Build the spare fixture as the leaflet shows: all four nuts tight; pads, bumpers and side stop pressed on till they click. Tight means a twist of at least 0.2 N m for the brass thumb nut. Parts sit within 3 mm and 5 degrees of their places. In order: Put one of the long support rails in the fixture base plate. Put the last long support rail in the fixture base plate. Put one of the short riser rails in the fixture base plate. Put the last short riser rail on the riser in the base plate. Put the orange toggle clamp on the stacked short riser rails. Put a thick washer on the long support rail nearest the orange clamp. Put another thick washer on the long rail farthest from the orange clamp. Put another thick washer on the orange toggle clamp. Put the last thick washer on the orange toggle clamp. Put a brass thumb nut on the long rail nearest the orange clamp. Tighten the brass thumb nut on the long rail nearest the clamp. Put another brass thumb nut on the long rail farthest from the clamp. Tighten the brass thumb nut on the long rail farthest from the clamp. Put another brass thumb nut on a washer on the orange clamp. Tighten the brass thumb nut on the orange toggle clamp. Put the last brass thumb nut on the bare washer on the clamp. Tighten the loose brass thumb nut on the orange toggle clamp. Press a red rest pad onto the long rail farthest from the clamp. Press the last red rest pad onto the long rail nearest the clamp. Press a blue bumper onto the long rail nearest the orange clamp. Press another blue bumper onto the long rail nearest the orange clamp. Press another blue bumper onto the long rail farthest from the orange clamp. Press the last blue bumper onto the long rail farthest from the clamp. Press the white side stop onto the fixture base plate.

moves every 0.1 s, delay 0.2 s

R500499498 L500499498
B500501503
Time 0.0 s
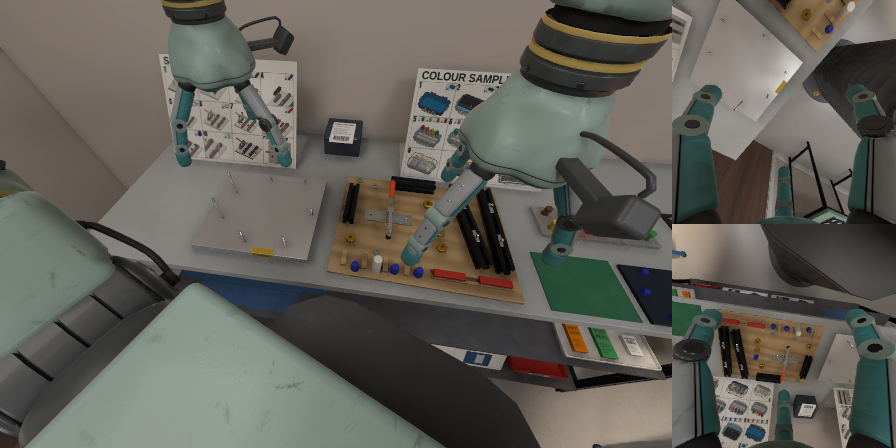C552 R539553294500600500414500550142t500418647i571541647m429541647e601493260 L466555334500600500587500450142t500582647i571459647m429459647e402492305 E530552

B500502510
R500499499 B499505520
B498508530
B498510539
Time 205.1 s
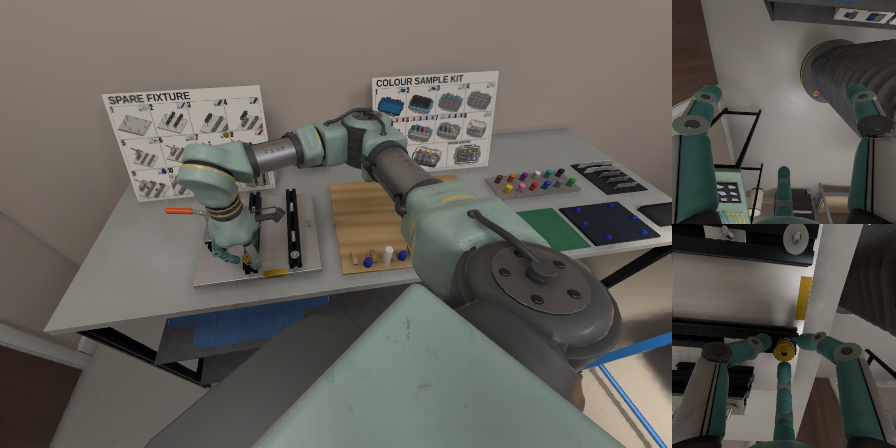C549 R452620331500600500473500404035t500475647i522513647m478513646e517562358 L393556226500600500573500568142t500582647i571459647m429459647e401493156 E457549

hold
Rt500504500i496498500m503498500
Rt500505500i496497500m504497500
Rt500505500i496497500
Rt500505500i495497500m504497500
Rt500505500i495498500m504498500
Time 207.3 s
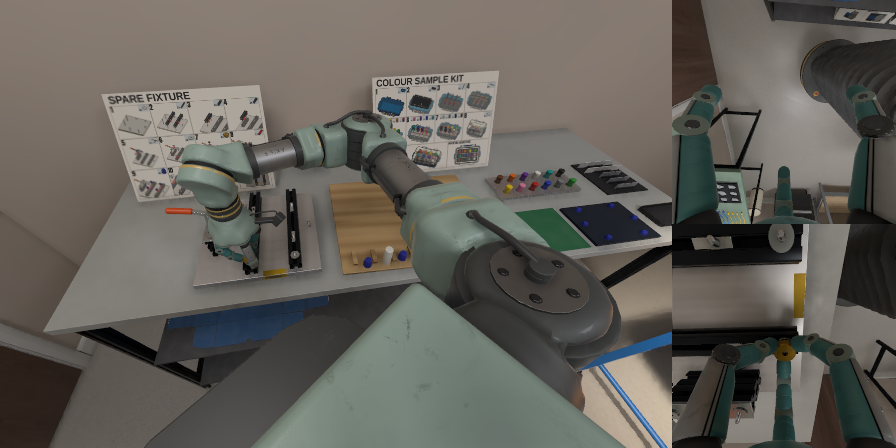C549 R452620332500600500458500409018t500484646i517507646m486508645e517564358 L393556226500600500573500568142t500582647i571459647m429459647e401493155 E457549

R503498498500523500500i465487476m525482480
R503498497500524500500
R503497497500524500500i464489476m522479480
R501497498500523500500i465491477m524477479
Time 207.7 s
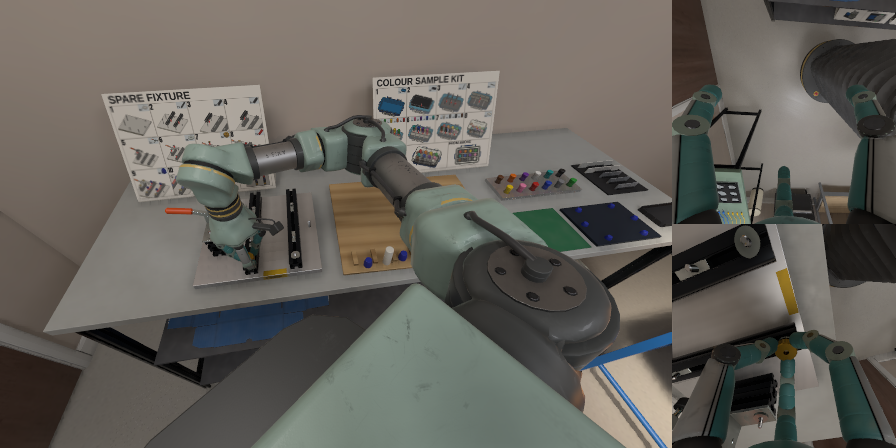C549 R452620332500600500432500427018t500484646i519504646m490512645e517567357 L393556226500600500573500568142t500582647i571459647m429459647e402493155 E457549

R500497500500523500500i466493478m524475478
R500497500500522500500i467495479m524474478
R500497500500515500500t501523486i466497479m523472478
Rt501523486i465498479m521470478
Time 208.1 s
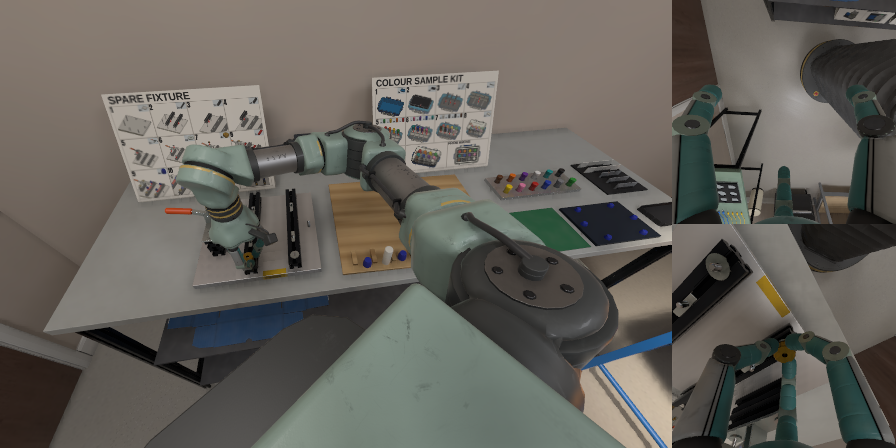C549 R452620331500600500413500450017t500485645i516501645m489515645e517569357 L393556226500600500573500568142t500582647i571459647m429459647e401493156 E457549

Rt501523486i464500479m520468478
Rt501523486m519467477
Rt501523486i464502479m519466477
Rt501518490i471499484m517473483
Rt500506497i491499496m507492496
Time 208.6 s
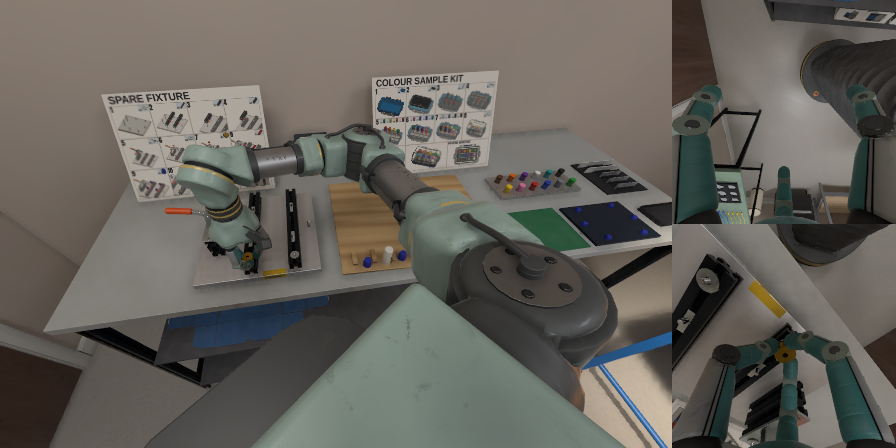C549 R452620331501600500409500458017t500485645i516500645m490515645e517570357 L393556226500600500573500568142t500582647i571459647m429459647e401493156 E457549

Rt500499500i501500500m500501500
Rt500498500i501502500m498501500
Rt500498500i501503500m496501500
Rt500497500i502503500m496501500
Rt500494500i504507501m493499501
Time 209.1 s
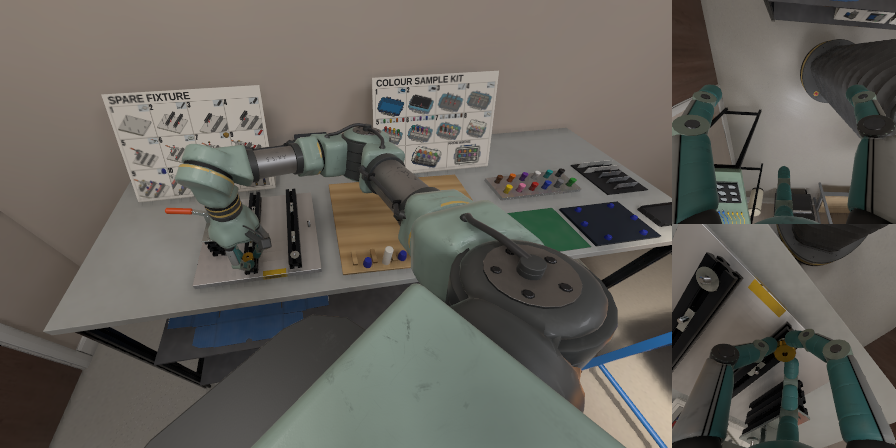C549 R452620332500600500409500458022t500482646i519500645m490517645e517569357 L393556226500600500573500568142t500582647i571459647m429459647e401493156 E457549

Ri505508501m493497501
Ri501509501m494497501
Rm496498501
R503498500i498503500m498498500
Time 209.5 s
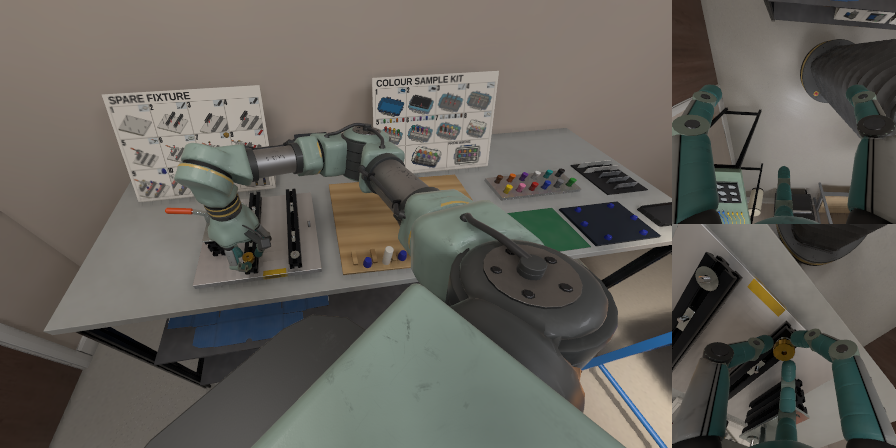C549 R452620332500600500409500458031t500476646i523506646m483515646e517569357 L393556226500600500573500568142t500582647i571459647m429459647e401493156 E457549

R506491500500495500500
R512483502500488500500t500500501m499499500
R524477505500480500500
R537477509500475500500
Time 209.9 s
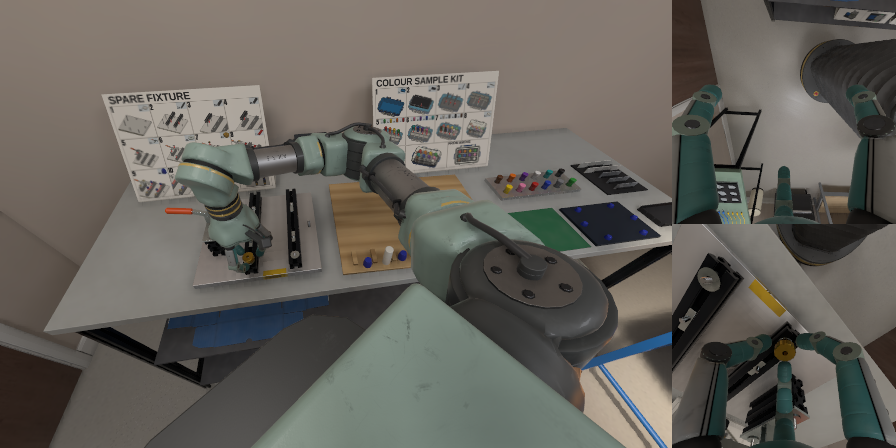C549 R453618332500600500411500455034t500475646i522512646m479512646e518567358 L393556226500600500573500568142t500582647i571459647m429459647e401493156 E457549

R550481513500471500500
R557485515499469500500t500498500i501501500m498501500
R561489516499469500500
R563492516500469500500
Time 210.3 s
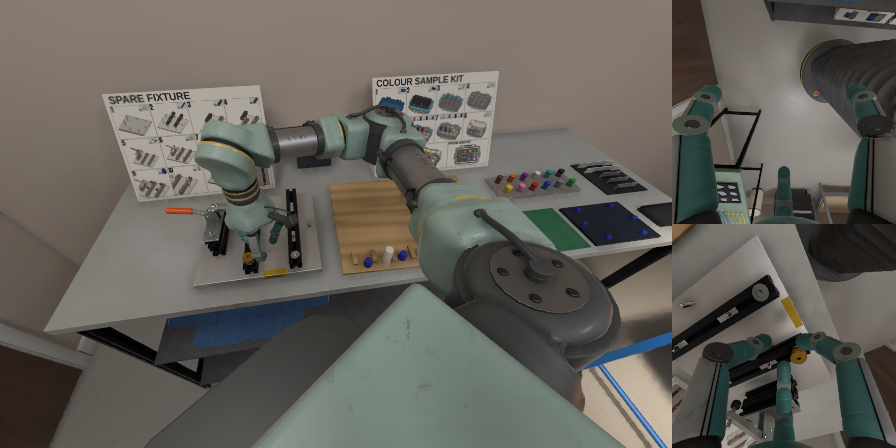C549 R464612335500600500426500433034t500475647i522512646m479512646e529561360 L393556226500600500573500568142t500582647i571459647m429459647e401493156 E457549

R564495516500470500500
R564497516500471500500
R563498516500471499500
R562500517500471499500
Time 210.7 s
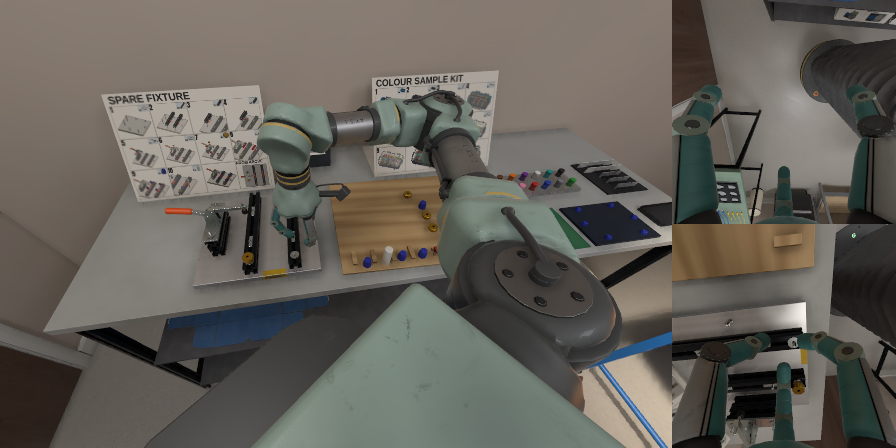C549 R489609342500600500462500408037t500473647i523513646m477513647e560555359 L393556226500600500573500568142t500582647i571459647m429459647e401493156 E457549

R562501516500471499500
R562503516500471500500
R562504516500471500500
R562505517500471500500
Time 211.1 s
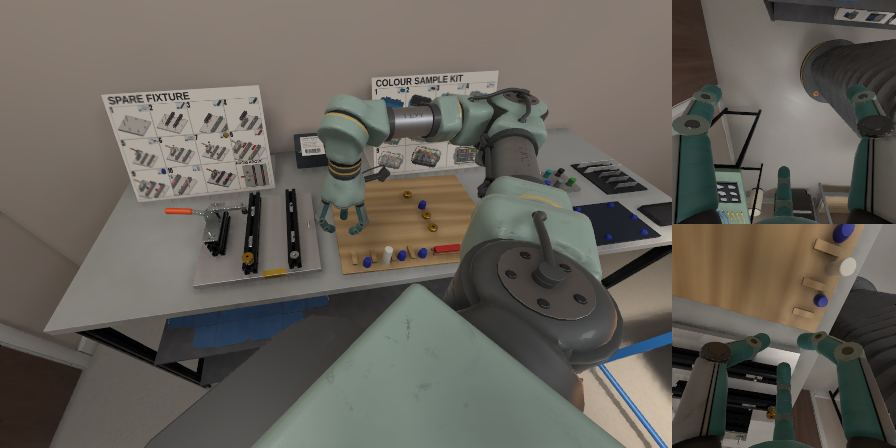C549 R512609348500600500497500400037t500473647i523513646m477513647e585552349 L393556226500600500573500568142t500582647i571459647m429459647e401493156 E457549

R562506517500471500500
R562506516501470500500
R561507516501470500500e539498459
R560508515501469499500e534498461
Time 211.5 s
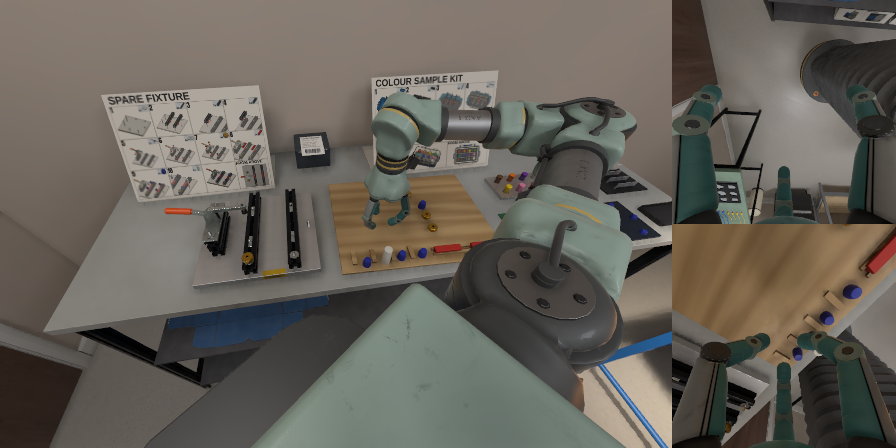C549 R534611354499600499533500406037t500473647i523513646m477513647e604550334 L393556226500600500573500568142t500582647i571459647m429459647e400493156 E457549

R557509514500470499500
R552510512500472499500
R544511510501474500500
R536512508501477500500
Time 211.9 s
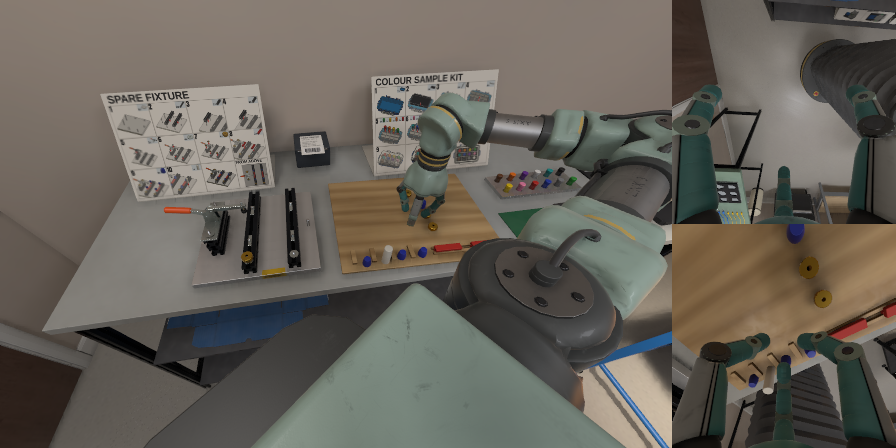C549 R555614360500600500566500425037t500473647i523513646m477513647e615548321 L393555226500600500573500568142t500582647i571459647m429459647e401493156 E457549

R525512506501480500500
R516511504500484500500
R508507501500490500500
hold
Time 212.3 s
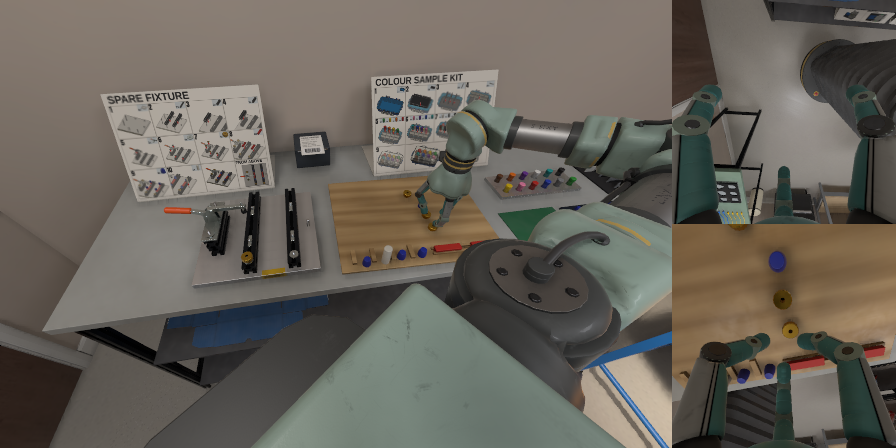C549 R568619364500600500584500446037t500473647i523513646m477513647e618546316 L393556226500600500573500568142t500582647i571459647m429459647e400493156 E457549

hold
hold
hold
hold
R499498499
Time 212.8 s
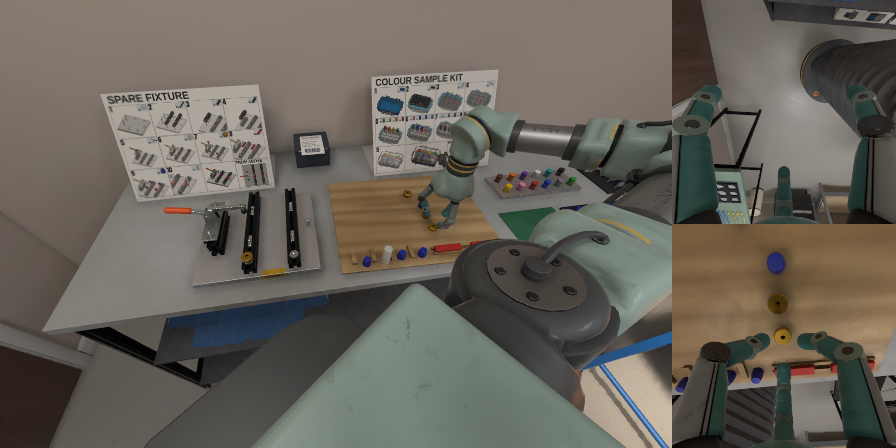C549 R569621364500600500587500451037t500473647i523513646m477513647e618546316 L393556226500600500573500568142t500582647i571459647m429459647e400493156 E457549

R498498498
hold
hold
hold
R500505499
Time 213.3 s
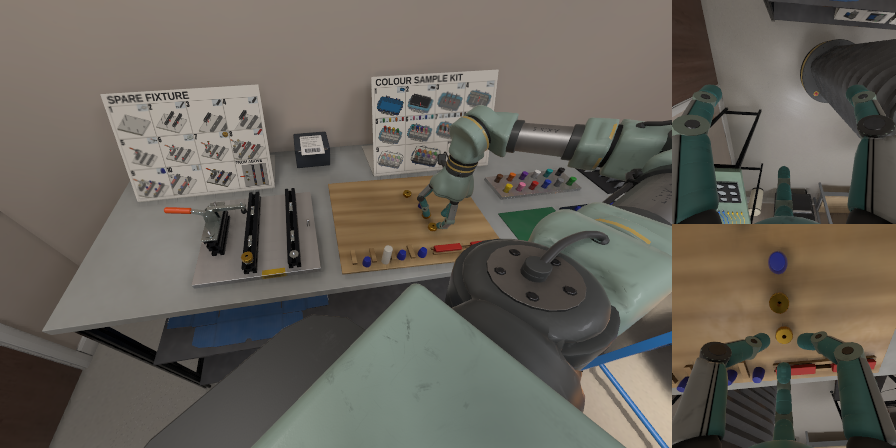C549 R569621364500600500587500451037t500473647i523513646m477513647e618546316 L393556226500600500573500568142t500582647i571459647m429459647e401493156 E457549

R500511500
R500517500
R500518499e497507506
R500517499
R500513499
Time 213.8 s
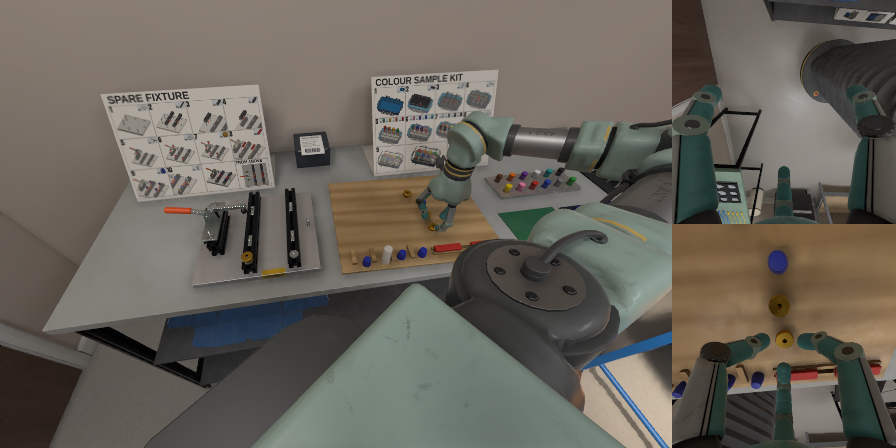C549 R568624364500600500587500452037t500473647i523513646m477513647e618547317 L393556226500600500573500568142t500582647i571459647m429459647e400493156 E457549

R500509499
R500504498
R500501499
hold
